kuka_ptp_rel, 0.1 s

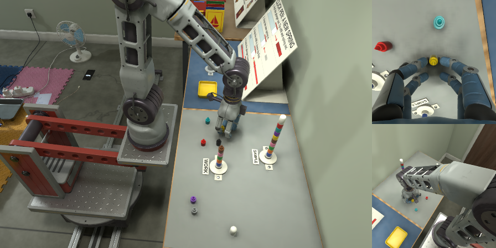R joints 9 -3 136 0 46 -74, 635 -50 22, 0 0 -100, 42 91 0, 23, tips 18 -20 146, 18 20 146, -18 20 146, -18 -20 147. Torso joints 180. Camera 545 -725 771, -6 67 -74, 100 9 0

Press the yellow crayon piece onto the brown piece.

PTP_REL {A1 0.03, A2 0.27, A3 -0.01, A4 0.00, A5 -0.26, A6 -0.03}
GRIP(16.2)
SET_thumb({thumb_x 0.0, thumb_y -6.3, thumb_z 0.0})
SET_index({index_x 0.0, index_y 5.4, index_z 0.1})
SET_middle({middle_x 0.0, middle_y 5.4, middle_z 0.1})
SET_ring({ring_x 0.0, ring_y -6.4, ring_z 0.1})
